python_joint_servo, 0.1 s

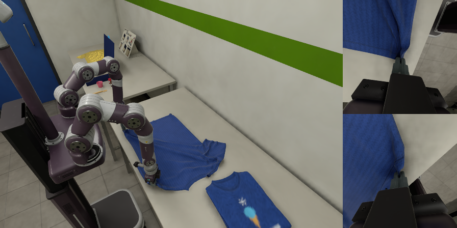R joints 21 32 69 80 -3 -1 25, 307 -282 28, 0 0 -100, -67 -74 0, 5. L joints 12 54 30 106 -1 -7 -102, 323 245 35, -5 -1 -100, -100 0 5, 2. Torso joints 829. Base. Camera 112 -907 1034, 37 69 -63, 86 -51 -5
right.servo_j([0.362, 0.554, 1.206, 1.400, -0.059, -0.020, 0.434])
right.gripper.move(0.005)
left.servo_j([0.213, 0.935, 0.516, 1.857, -0.011, -0.114, -1.776])
left.gripper.move(0.002)
torso.move(0.829)
base.move(0.000, 0.000, 0.000)

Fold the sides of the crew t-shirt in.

right.servo_j([0.348, 0.515, 1.126, 1.484, -0.008, 0.016, 0.397])
right.gripper.move(0.000)
left.servo_j([0.200, 0.892, 0.492, 1.875, -0.031, -0.063, -1.743])
left.gripper.move(0.000)
